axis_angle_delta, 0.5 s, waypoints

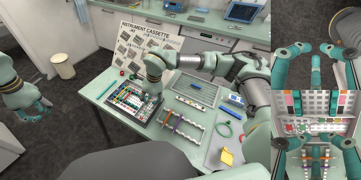R 444 -158 73, 1 0 -100, 25 -97 0, 21, tips 0 -19 147, 16 9 147, -16 10 146. L 419 291 143, 0 -1 -100, -4 -100 1, 20, tips 0 18 146, 16 -9 147, -15 -9 147. Base. Head -11 49. Camera 103 -14 564, 64 -13 -75, -20 -98 0

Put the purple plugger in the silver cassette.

right position: -10.4 -10.5 -1.3; rotation: -0.30 0.95 -0.08 0.4; gripper: 2.1; thumb: 0.0 0.1 0.0; index: 0.0 0.0 0.0; middle: 0.0 0.0 0.0
left position: 0.0 -0.1 0.0; rotation: 0.98 -0.14 -0.13 0.1; gripper: 2.0; thumb: 0.0 0.1 0.1; index: -0.1 0.0 0.0; middle: 0.0 0.0 0.0
base: 0.0 0.0 0.0
